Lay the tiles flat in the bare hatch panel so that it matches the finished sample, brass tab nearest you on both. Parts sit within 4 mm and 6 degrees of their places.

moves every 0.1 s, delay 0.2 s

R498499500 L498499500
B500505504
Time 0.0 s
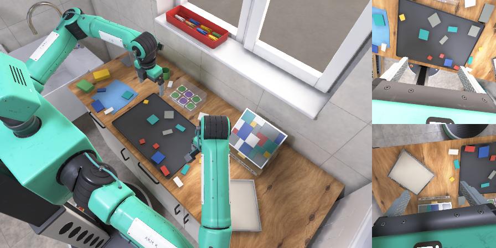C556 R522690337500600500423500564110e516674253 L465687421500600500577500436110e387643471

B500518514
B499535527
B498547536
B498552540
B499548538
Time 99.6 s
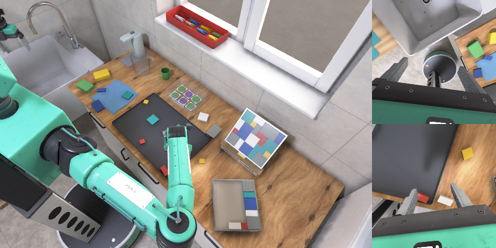C556 R490747372501600504594500466072e500671282 L288693492500600500600500509110e218675443

R457499538501507500500
R458499537501507500500e519530558
R457499536501507500500e515528562
R456500537502507500505e510529567
R455501536501507500500e505530570
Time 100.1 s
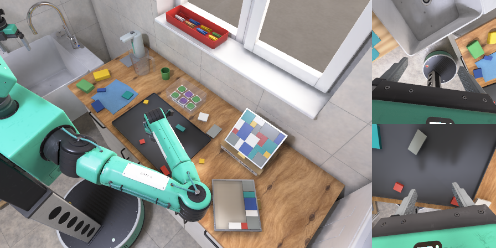C556 R468747393502600505589501454077e511688311 L288694492500600500600500509110e218675443

R456501536501507500503e499529572
R456500536501507500500e493526572
R456501535501506500500e488524570
R456501533501506499500e483521568
R455502532501507499500e478519566
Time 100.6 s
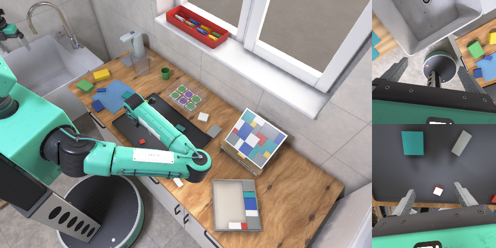C556 R445748412503600506582501443085e509702348 L288694492500600500600500509110e217675443

R455502532501507500500
R455503532502507500505
R454502532502507500500e471500560
R454502531501507500500e469494558
R454502530501507499497e466490555
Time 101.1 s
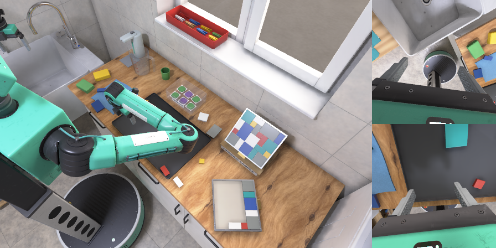C556 R421749430505600507575501434090e495709381 L288694492500600500600500509110e217675443

R453503529501507500500e463490551
R453504529501506500500e460495546
R453506529501506500500e457503540
R453507528501505500500
R453509526501503500500
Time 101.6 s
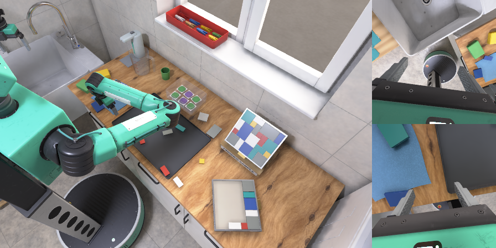C556 R397751446507599507566501425087e475706406 L288694492500600500600500509110e217675443

R458513521
R465516516
R479516509
R492514504
R499508500
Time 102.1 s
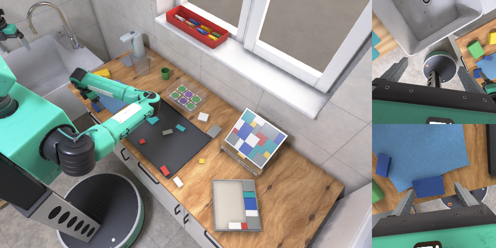C556 R376758458508599507563501423087e456710418 L288694492500600500600500509110e218675443

hold
hold
hold
hold
hold
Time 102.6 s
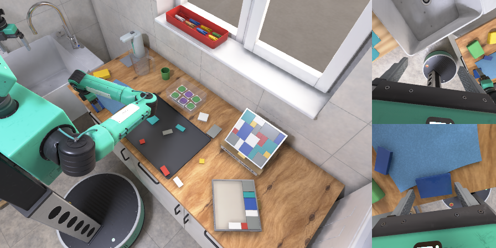C556 R374761458508599508563501423087e456711417 L288694492500600500600500509110e218675443

R503500498
hold
hold
hold
R500501499
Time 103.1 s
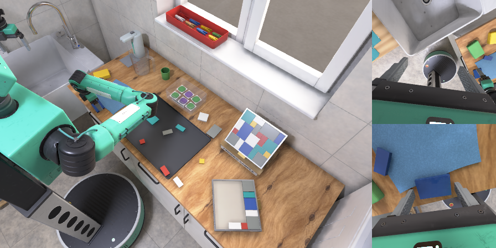C556 R375761458507599508563501423087e456711417 L288694492500600500600500509110e218675443

R500503499
R500505499499500500500
R500505499
R500505499
R500503499
hold
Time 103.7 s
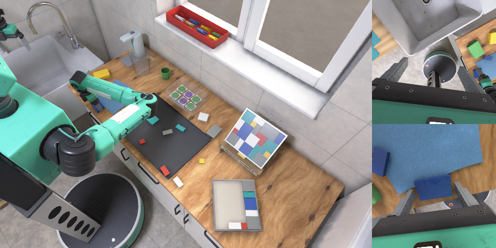C556 R375764458508599507563500423087e456712417 L288694492500600500600500509110e218675443

hold
R501499498499500500483
hold
R500499499
hold
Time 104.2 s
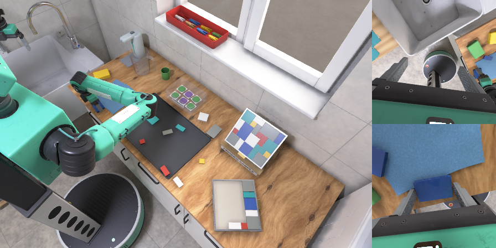C556 R375764458508600506563500423077e456712417 L288694492500600500600500509110e218675443

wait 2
R501494498501500500504
R504488497
R515482492
R528481486
R540482479499499500500
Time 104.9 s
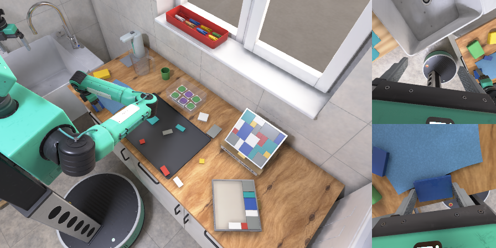C556 R376761458508599507563500423077e458710416 L288694492500600500600500509110e218675443

R546485475499498500500
R549488472499496500500
R549491471499494500500
R548492471499493501500
R548493471499493501500
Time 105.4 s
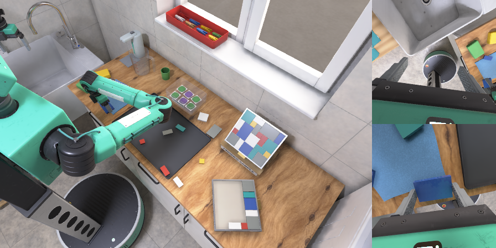C556 R398754447507600506567500425077e480706402 L288694492500600500600500509110e218675443

R548494470499493500500
R548495469499493500500
R547496469499493500500
R547496468500493500500e532485444
R547496467500494500500e528483441
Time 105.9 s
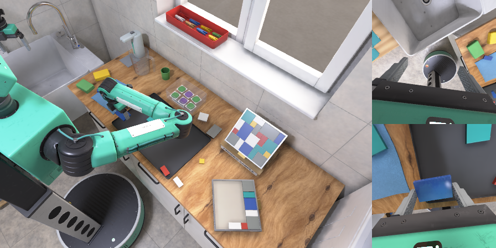C556 R422751432505600506576500434077e500701377 L288694492500600500600500509110e217675443

R546496467499494501500e524483438
R546496466499493501500e518483436
R546496465499493500500e514482434
R546496466499493500500
R545496466499493500500
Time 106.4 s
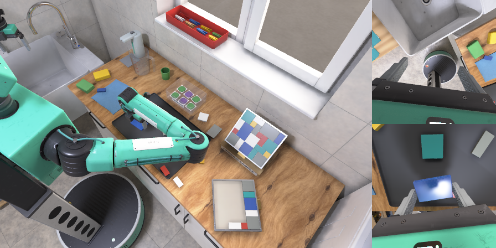C556 R446749415503600506583501444077e512692344 L288694492500600500600500509110e217675443

R544497465499493500500
R543497464499493500500
R544497463499493500500
R543497463499494500500
R543497463499494500500
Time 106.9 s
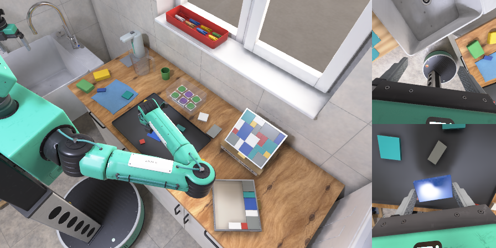C556 R469748397502600504589500455077e511683310 L288694492500600500600500509110e217674443

R542498463499493500500
R542499463499493500500
R542499463500493500500
R542499461500493500500
R542498460499493500500e478488466
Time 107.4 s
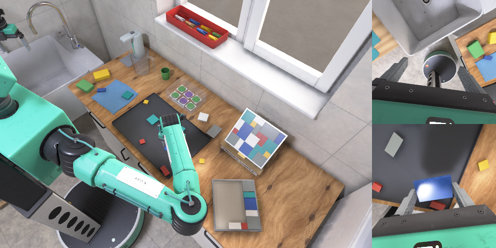C556 R492747378501600503594500466077e501673284 L288693491500600500600500509110e217674443

R541498460499493500500e479491471
R541499462499493500500
R540500462499493499500
R538501461499493499500
R538500459499493500500
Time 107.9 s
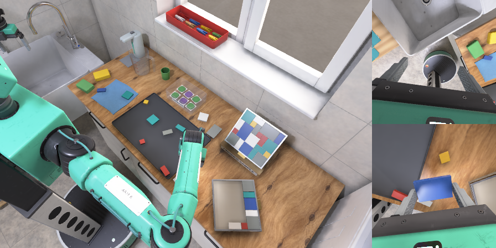C556 R513747359500600502598500479077e490667269 L288693491500600500600500509110e218675443

R538500458499493500500e487496486
R538501457499494500500
R538501457499493499500
R536503456499493500500
R535503457499494500500
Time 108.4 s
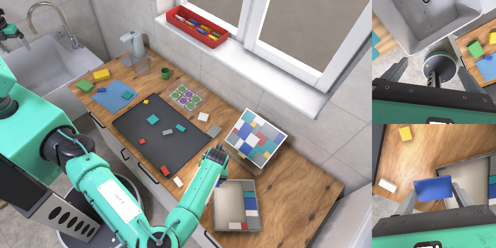C556 R534748337500600501600500491077e484664263 L288693491500600500600500509110e218674443

R534505456499496499500e497502497
R533507457500497499500
R529511461
R522514468
R513515481
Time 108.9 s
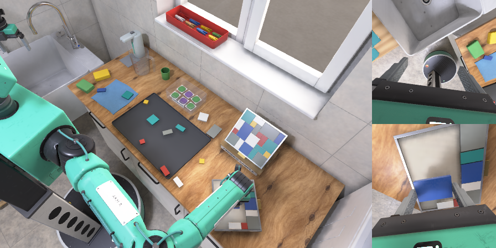C556 R552751315500600500600500499077e483664262 L288693491500600500600500509110e218675443

R505512492
R500506498
R498501500
hold
hold
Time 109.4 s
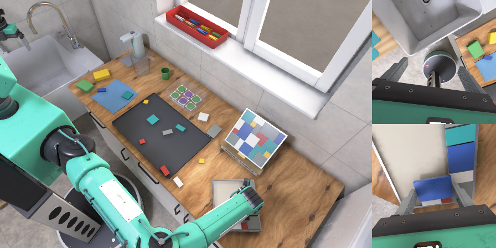C556 R557758308500600500600500499077e484664263 L288693491500600500600500509110e218675443

hold
hold
hold
R498499501
hold
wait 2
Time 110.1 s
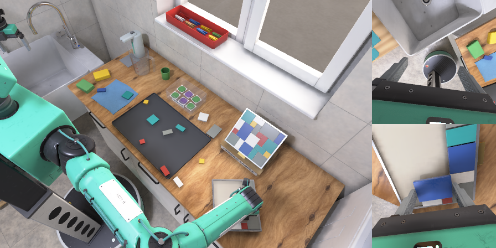C556 R556758309500600500600500499077e485664263 L288693491500600500600500509110e218675443

R499500499
R498502499
R498503499
R498503499
R499502499
R499501499
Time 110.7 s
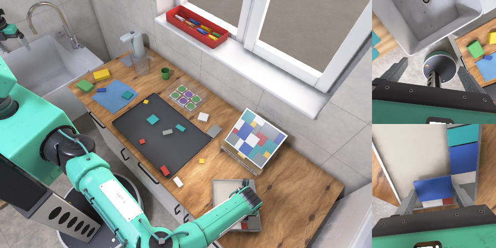C556 R556759308500600500600500499077e485664264 L288693491500600500600500509110e218675443

hold
R500500499
R501500498
R501500498
R501499498
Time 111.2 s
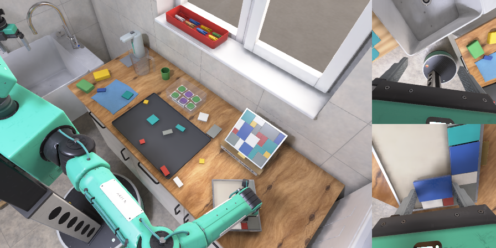C556 R556760308500600500600500499077e485665264 L288693491500600500600500509110e218675443

hold
hold
R499499499
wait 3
R499499498
hold
hold
R499498499
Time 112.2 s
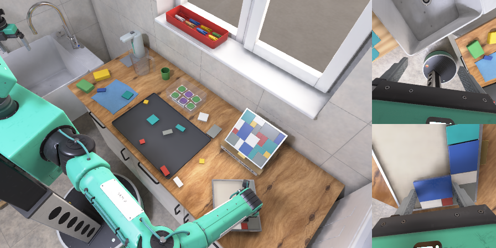C556 R557760308500600500600500500077e485664264 L288693491500600500600500509110e218675443

hold
hold
R499499499500500500514
R499499499500500500507
hold
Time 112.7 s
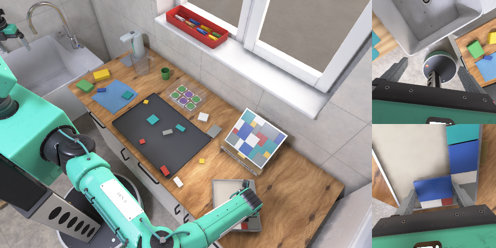C556 R557760308500600500600500500078e485664264 L288693491500600500600500509110e218675443

hold
hold
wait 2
R500493500
R499487502
R493480510e495500495
